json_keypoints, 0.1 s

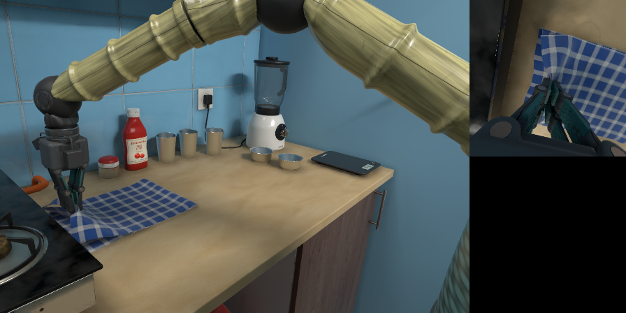R 882 135 888, 0 0 -100, 3 -100 0, 3. Camera 177 389 1233, 63 -71 -32, -74 -67 5
{"arm": {"points": [882.0, 134.6, 1007.8, 881.3, 146.4, 887.8, 881.9, 123.4, 887.8]}}

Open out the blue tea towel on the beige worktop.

{"arm": {"points": [882.0, 124.6, 1025.5, 881.5, 134.9, 905.5, 882.0, 114.9, 905.5]}}
